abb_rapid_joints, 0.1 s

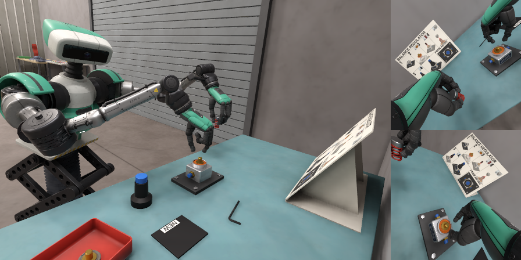R joints 96 30 -61 81 60 -81 29, 671 -105 119, 0 0 -100, 97 26 0, 10, tips 15 29 125, 15 65 126, 6 43 74, -10 41 66, -21 39 60. L joints 99 32 -57 75 70 -81 9, 675 132 153, 0 0 -100, -88 47 0, 14, tips 16 -31 124, 21 -60 125, 3 -60 126, -12 -53 122, -28 -55 109. Torso joints 155. Camera 849 -761 399, -27 91 -31, 95 31 7
T_ROB_R: MoveAbsJ [96.1,30.2,-60.7,80.7,59.8,-81.3,28.9], vmax, fine, tool0;
T_ROB_R: g_MoveTo 10.1;
T_ROB_R: Set_thumb [14.5,29.0,124.6];
T_ROB_R: Set_index [15.1,65.1,125.6];
T_ROB_R: Set_middle [5.9,43.1,73.9];
T_ROB_R: Set_ring [-9.5,40.5,66.1];
T_ROB_R: Set_little [-21.4,38.7,59.8];
T_ROB_L: MoveAbsJ [98.8,32.0,-57.5,74.9,70.4,-80.7,9.5], vmax, fine, tool0;
T_ROB_L: g_MoveTo 14.3;
T_ROB_L: Set_thumb [15.7,-30.7,123.8];
T_ROB_L: Set_index [21.5,-60.0,125.4];
T_ROB_L: Set_middle [3.0,-59.9,126.0];
T_ROB_L: Set_ring [-12.4,-53.2,121.8];
T_ROB_L: Set_little [-27.6,-55.0,109.5];
Set_torso [154.9];

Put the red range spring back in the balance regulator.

T_ROB_R: MoveAbsJ [96.3,30.4,-60.5,80.9,60.1,-81.7,28.8], vmax, fine, tool0;
T_ROB_R: g_MoveTo 9.9;
T_ROB_R: Set_thumb [14.7,28.8,124.6];
T_ROB_R: Set_index [15.0,64.7,125.6];
T_ROB_R: Set_middle [5.8,43.3,74.2];
T_ROB_R: Set_ring [-9.6,40.6,65.5];
T_ROB_R: Set_little [-21.3,38.7,59.8];
T_ROB_L: g_MoveTo 0.0;
T_ROB_L: Set_thumb [16.0,-39.8,121.4];
T_ROB_L: Set_index [20.7,-56.1,124.1];
T_ROB_L: Set_middle [3.7,-53.7,123.4];
T_ROB_L: Set_ring [-12.4,-53.1,121.8];
